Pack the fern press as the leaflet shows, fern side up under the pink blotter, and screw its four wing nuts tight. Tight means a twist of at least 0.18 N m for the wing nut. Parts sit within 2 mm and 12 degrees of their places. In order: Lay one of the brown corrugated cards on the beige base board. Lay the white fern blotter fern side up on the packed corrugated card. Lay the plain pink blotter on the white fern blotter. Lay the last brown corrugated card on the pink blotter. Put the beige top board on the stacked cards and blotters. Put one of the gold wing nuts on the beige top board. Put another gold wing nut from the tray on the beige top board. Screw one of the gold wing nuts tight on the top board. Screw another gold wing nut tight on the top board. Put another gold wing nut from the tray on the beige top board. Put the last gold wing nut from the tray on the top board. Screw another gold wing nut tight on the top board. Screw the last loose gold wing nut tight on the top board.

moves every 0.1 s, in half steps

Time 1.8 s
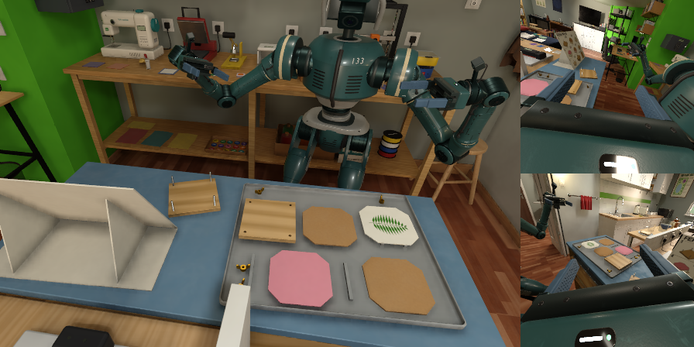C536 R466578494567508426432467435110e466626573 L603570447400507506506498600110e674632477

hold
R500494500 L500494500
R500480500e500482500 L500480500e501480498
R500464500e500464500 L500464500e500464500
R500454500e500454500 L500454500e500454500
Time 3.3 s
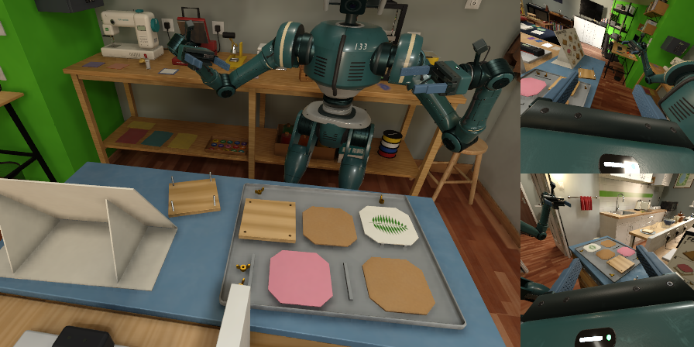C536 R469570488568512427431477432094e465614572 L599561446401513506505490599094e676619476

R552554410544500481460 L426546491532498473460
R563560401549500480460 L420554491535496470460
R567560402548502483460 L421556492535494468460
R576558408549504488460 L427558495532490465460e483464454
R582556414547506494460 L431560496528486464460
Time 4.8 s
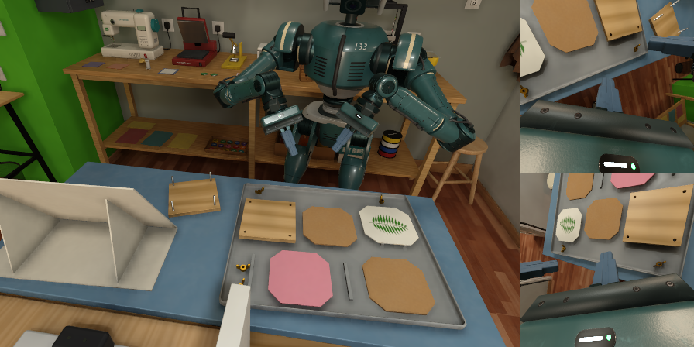C536 R531615433536579450407526474000e473603519 L560614439452585477423473558000e652604452

R537550470499528535500 L518560461481456477500
R522546473493526535500 L528554456476456481500
R506538470487526534500 L536546449473458485500
R493534471481524534500 L543542445470458488500e507504504
R477524471475522533500 L551530439465460493500e523484498
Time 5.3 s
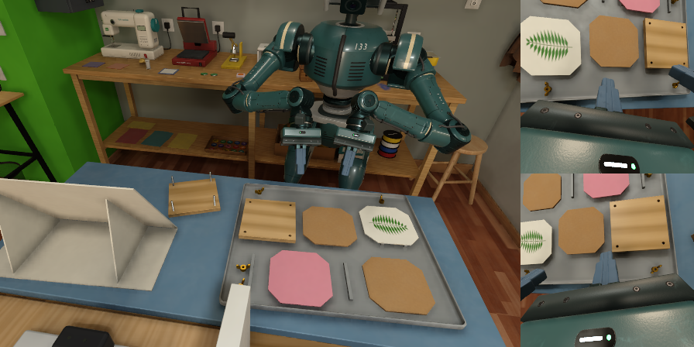C536 R534626425498578438400495496000e483603510 L568627426480581445404495527000e650606452

R464518472473518532500 L555520438462464496500e531472494
R465512476475514526500e500500500 L551512447468472498500e527470493
R473508483480510520500e494488498 L537510462478480498500e516476494
R484500490489506512500e495486497 L520504478488488499500e507484496
hold
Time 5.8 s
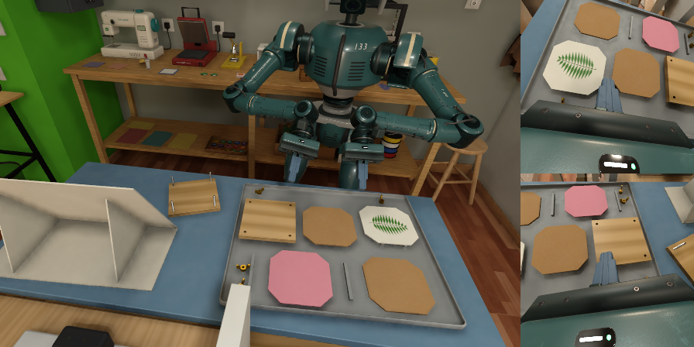C536 R527628421478565427403477509000e483602509 L577630416494567426400500509000e656600451

hold
hold
R499504496500500500540 L499502496
R497506489500500500540e497488495 L497504487e500488494
R494508484501500498540e496482491 L496506482e500482492
R492506481501500498540e496482491 L497506481e500482492
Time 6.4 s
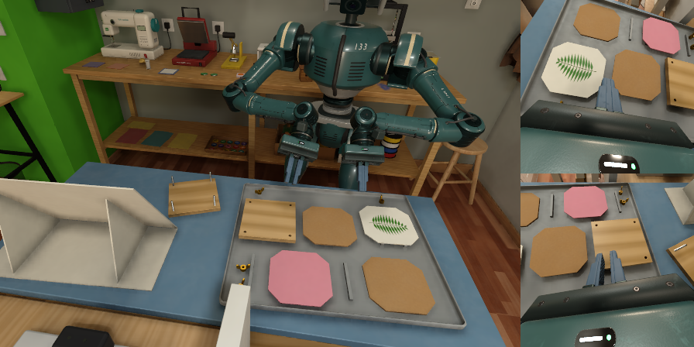C536 R527629419478565427403478509017e482600508 L577630414494567426400500509000e655598450

R494508482502498501540 L497508481
R496508482500498500535 L497506479
R496508484 L499506481
R495508486 L498504485
L498502491
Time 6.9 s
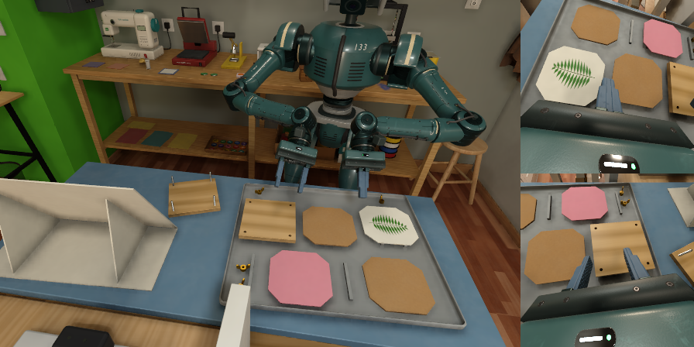C536 R525631414479565427403478508061e483599507 L576632409494567426400500508000e655597449

hold
hold
R501516471 L494516474
R500532444e532492473 L490532444
R500540430e541480463 L490542429
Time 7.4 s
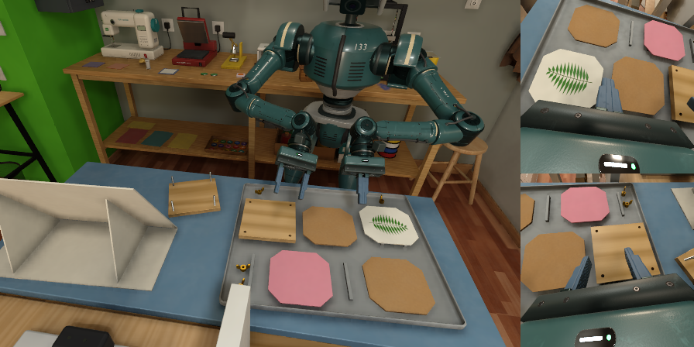C536 R526634409479566427403478508061e487599504 L575635403494567426400500508000e653597449

R499534432e545484464 L490538433
R501530449500500500500e539488471 L492532450
R501526465e526484478 L495528466500502500500
R497522479 L497524479
R498520485 L498522485
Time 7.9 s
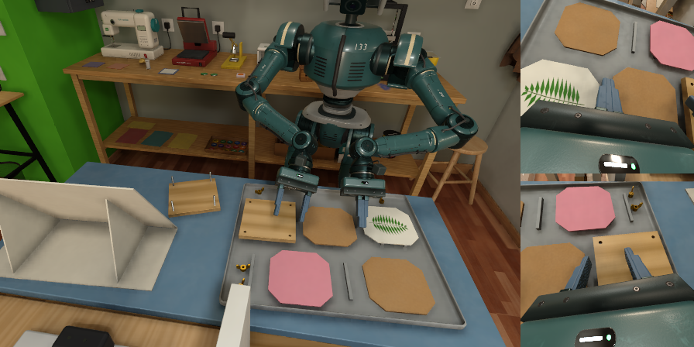C536 R526642396479566428403478508061e495595498 L573643391494567426400500509000e650599449

R499522489 L499520489
R501518490 L498518491
R504510493 L495512495
R509504498e505492495 L492504498
R511500499e506486491 L492500500
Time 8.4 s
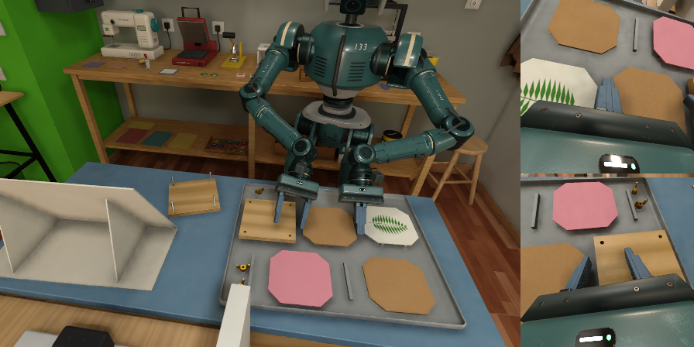C536 R526646394479566428403478508060e498596497 L572647389493567426400500509000e648601449

R511498499e506486491 L491498502
R515500498500500500500e510494494 L487500503
R519500499e510498494 L485498502
hold
hold
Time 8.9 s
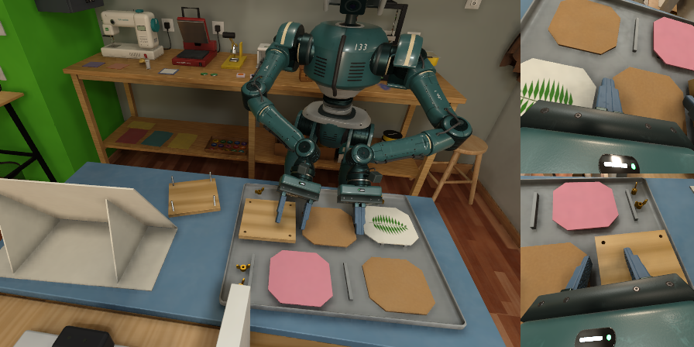C536 R527646394477565428403476509059e499594495 L572647389495567426400501508000e646601449

hold
R516492500 L486492505
R516484500 L486486505
R517472505 L487474509
R519466513 L489464518
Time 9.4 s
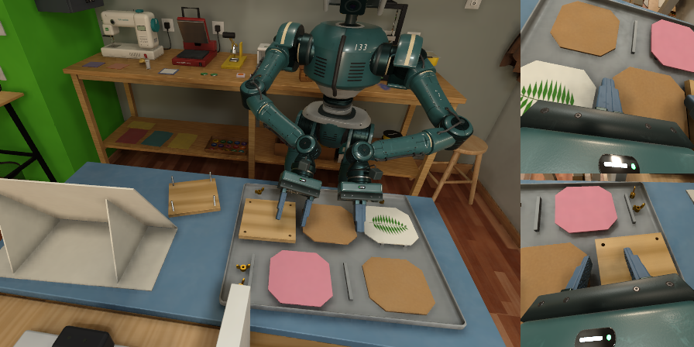C536 R527643395476565428403476509058e498593495 L572644390495567426400502508000e647600448

R519462530 L491458535
R521462547 L491458551
R520472565 L493470568
R523484578 L493482581
R523494585 L493492589e509504504
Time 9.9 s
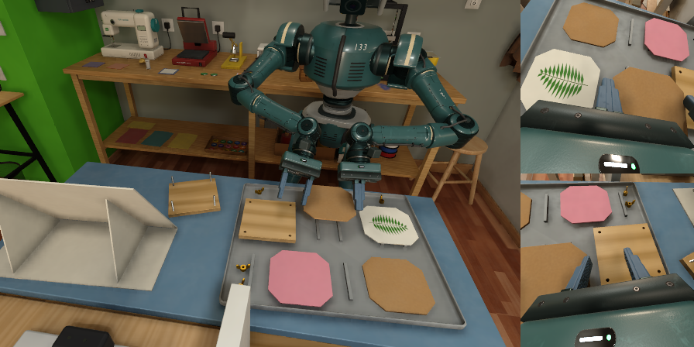C536 R528636410476565428404475510058e488591500 L573637404495567426400502508000e650599449

R520496584 L489492588e501494498
R505496578 L476492583499502504500e478482488
R488496571 L459494578e456474480
R473496565502494494500 L444492572501500504500e433474478
R464494561502492494500 L435492568e418472481
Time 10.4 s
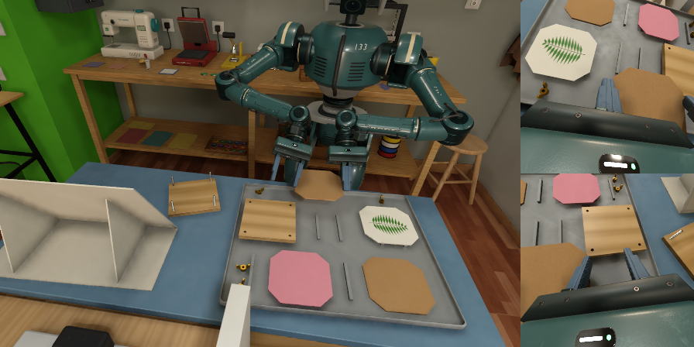C536 R523635427477565428404475509058e475591510 L569636422497567426400502506000e644595446

R458494559 L429492568501500504500e409470485
R461494556499492496500 L431492565501500504500e407468490
R469496548 L441492553e420470496
R483496535 L454492540501502504500e438470498
R499498518 L469494523
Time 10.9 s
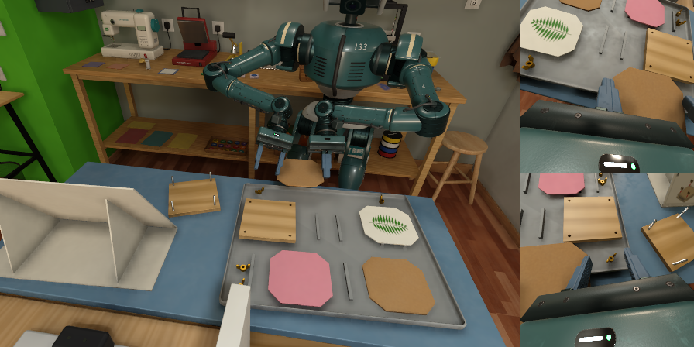C536 R510633440478565427403475507058e463589525 L556635436498567426400502504000e624587444

R511498507
hold
L489498503499502504500
hold
hold
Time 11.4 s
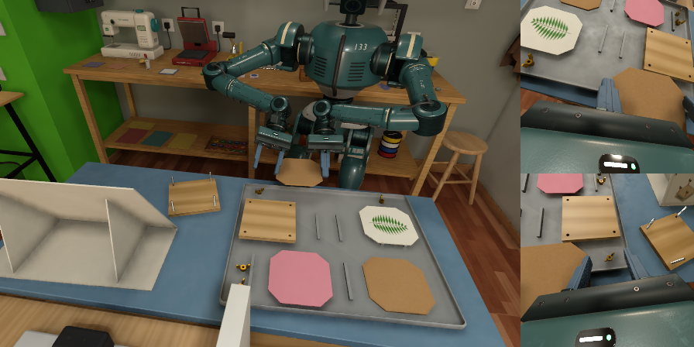C536 R510633440478565427403475507058e462588526 L555635437499567425400502503000e622587444

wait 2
B500499501
B501496501
B502492502
L487498503501504504500 B502489503
B503486505
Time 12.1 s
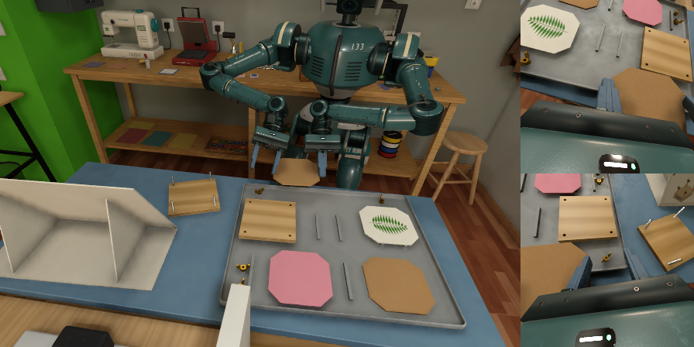C536 R507633440479565427403475506058e460588526 L553635437499567426400502503000e620587445

B503484506
B504481507
B504478508
B505475509
B506472509
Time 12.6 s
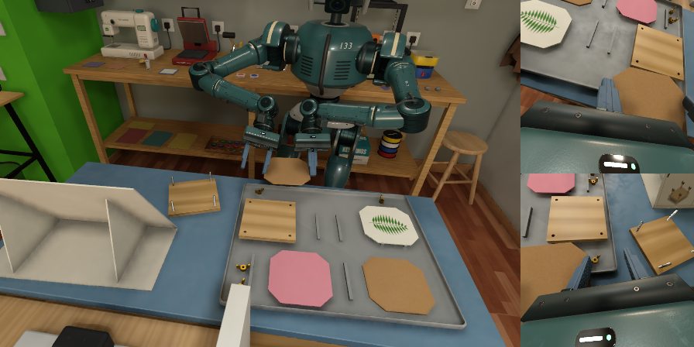C536 R499633440481565427403475503058e450588524 L545635438501567426400502500000e612587448

B507470510
B507468511
B507467512
B507465512
B508463513
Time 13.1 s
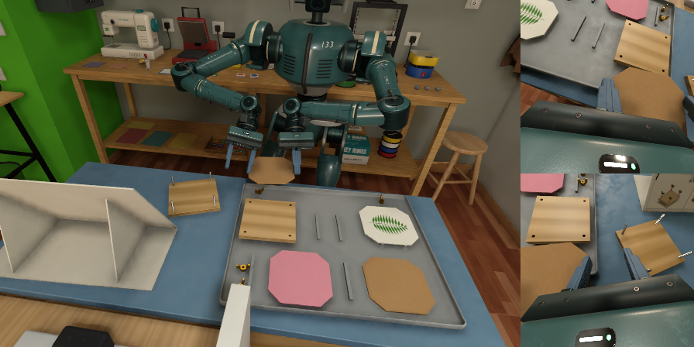C536 R487633440484565426403475499058e435588522 L532635440504567426400502496000e600587452

R516500502 B508462513
B508461513
B509460514
B509459514
B509459514
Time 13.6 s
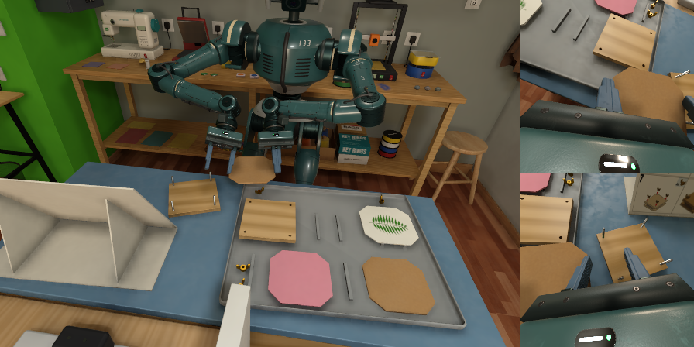C536 R471633439488565425403475494058e416588518 L517635441508567426400502491000e584587456

B509458514
B509459515
B509459515
B508460514
B508460513
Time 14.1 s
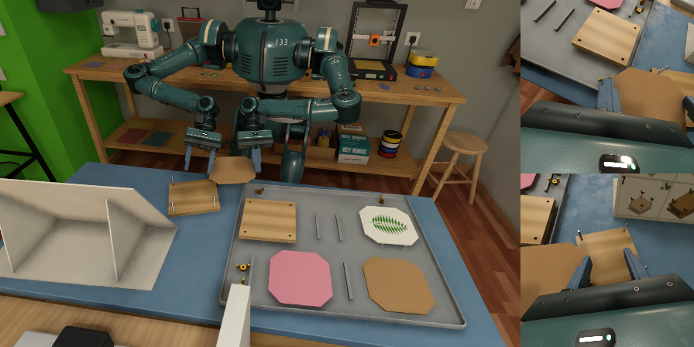C536 R458633437491565425404475490058e396588513 L503635441512567427401502486000e567587460

B508461513
B508463513
B508464513
B507466512
B507468511
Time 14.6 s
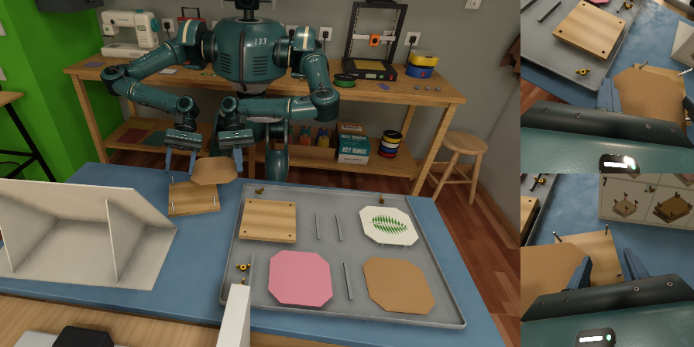C536 R442633434495565424404475485058e379588508 L487635441515567427402502481000e552587463

B506470510
B506472510
B505474509
B505477508
B504480507
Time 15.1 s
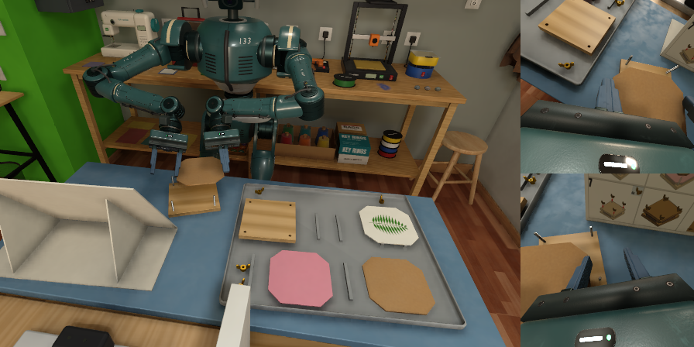C536 R433633432497565424405475482058e366588504 L477635440518567428402502478000e541587464

B504483506
B503485505
B503488504
B502491503
B501495502
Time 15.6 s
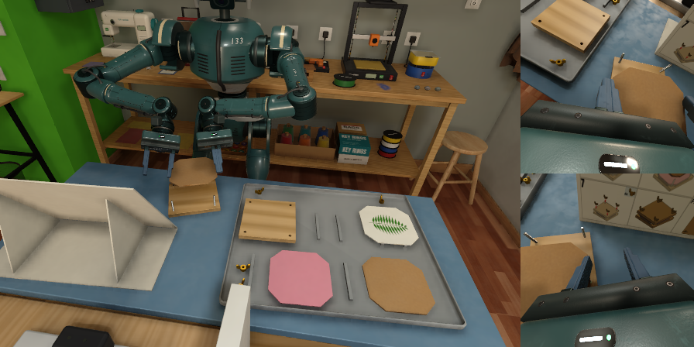C536 R428633431499565424405475480058e360588501 L473635440519567428403502477000e535587465

hold
hold
hold
hold
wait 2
R519500505 L486496498e495488497
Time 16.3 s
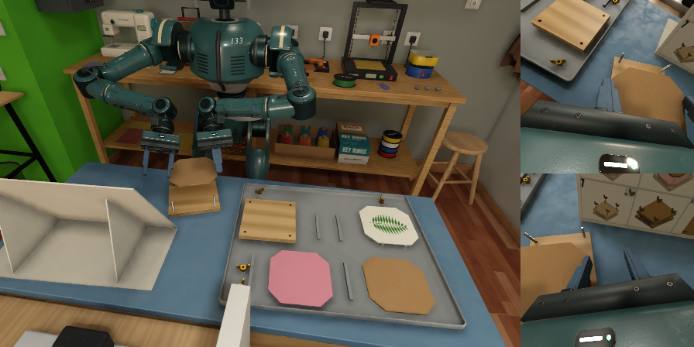C536 R428633431499565424405475480058e360588501 L473635440519567428403502477000e535587465

Le493486496
R519498505502494494500
R519498507
hold
L485498500
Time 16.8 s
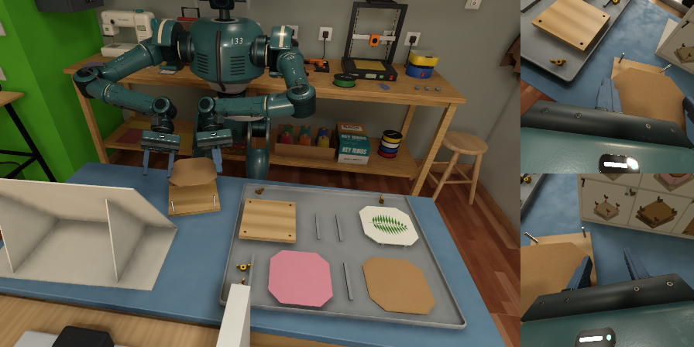C536 R428633431499565424405475480057e359588501 L473635440519567428403502476000e535585464

R518500501503496495500 L486500498500504506500
R521506485511496499500 L488506482508502508500e507484498
R522512464518494501500 L491512463518502511500e511472497
R524514455522492502500 L492516452522500512500e517478498
R523514459521494499500 L491516456520500511500
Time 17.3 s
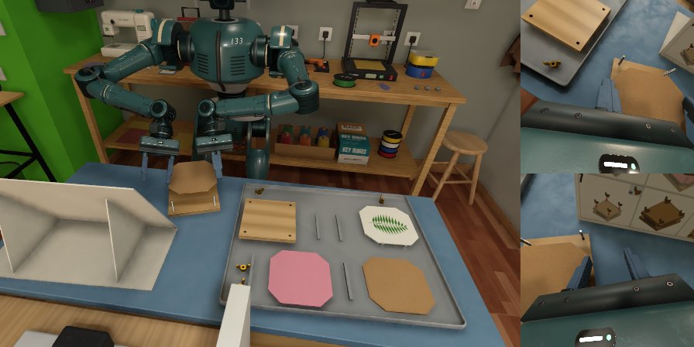C536 R429636424497573432406474476058e364587496 L473638434518575436403502475000e537582464

R523510467515496498500 L491510464512502509500
R523508475 L493508471
R523504483 L491504479500504506500
R521500489 L489500485
R520500493 L488496489
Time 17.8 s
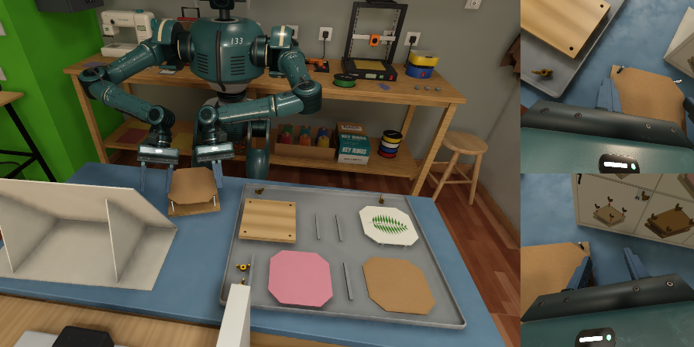C536 R430638417497577437407475474058e369586492 L474640427516579441403501475000e539582464

R520498495499496496500 L490496491
R518502501493496494500 L489498495493502502500
R517504505487496493500 L488502497485502500500
R517508506484496490500 L485504500482504499500
R517508506484496490500 L485504500482504499500
